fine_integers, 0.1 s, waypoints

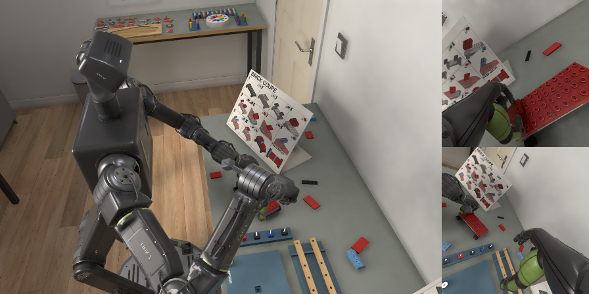R 444 -268 325, 0 1 -100, 77 64 0, 84, tips 15 -3 124, 24 96 126, 6 97 126, -10 40 66, -22 39 59. L 446 71 55, 2 1 -100, -91 -41 -2, 16, tips 18 -25 107, 18 -67 108, 7 -45 63, -10 -43 56, -22 -42 51. Base. Camera 260 -811 1061, 7 73 -68, 99 -14 -5
44433,-26759,32492,-13304,-28422,-109,8439,1521,-290,12429,2385,9647,12568,643,9651,12558,-992,4023,6573,-2150,3922,5936,44578,7080,5461,-26251,16887,-132,1585,1769,-2516,10658,1766,-6732,10769,654,-4469,6303,-1004,-4285,5587,-2184,-4198,5059,0,0,0

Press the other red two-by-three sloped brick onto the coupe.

44374,-26754,32521,-13306,-28426,-97,8454,1515,-290,12426,2355,9706,12583,646,9633,12558,-994,4032,6585,-2076,3910,5946,44627,6952,5391,-26111,16989,-299,96,1712,-3343,10400,1848,-5814,10412,655,-4476,6303,-1017,-4309,5576,-2144,-4199,5049,16,0,2
